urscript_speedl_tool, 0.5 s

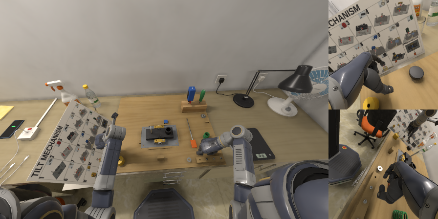R 232 683 237, 0 100 1, -100 0 -5, 11, tips 17 29 107, 18 65 108, 7 43 74, -10 40 66, -22 39 59. L -329 655 308, -2 97 26, 100 0 8, 55, tips 16 1 124, 15 -95 126, 6 -43 74, -10 -40 66, -21 -39 60. Base. Head -4 50. Camera 759, 0 77 64, 100 0 0

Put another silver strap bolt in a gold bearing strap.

speedl(in_tool([0.021, -0.042, 0.024, -0.01, -0.01, -0.04]), a=5) # right
rq_move(226) # right
set_thumb([0.000, 0.000, 0.000]) # right
set_index([0.000, 0.000, 0.000]) # right
set_middle([0.000, 0.000, 0.000]) # right
set_ring([0.000, 0.000, 0.000]) # right
set_little([0.000, 0.000, 0.000]) # right
speedl(in_tool([0.000, 0.001, 0.000, 0.00, 0.00, 0.00]), a=5) # left
rq_move(109) # left
set_thumb([0.000, 0.000, 0.000]) # left
set_index([0.000, 0.000, 0.000]) # left
set_middle([0.000, 0.000, 0.000]) # left
set_ring([0.000, 0.000, 0.000]) # left
set_little([0.000, 0.000, 0.000]) # left
set_base([0.000, 0.000, 0.000])
set_head([0.00, 0.00])
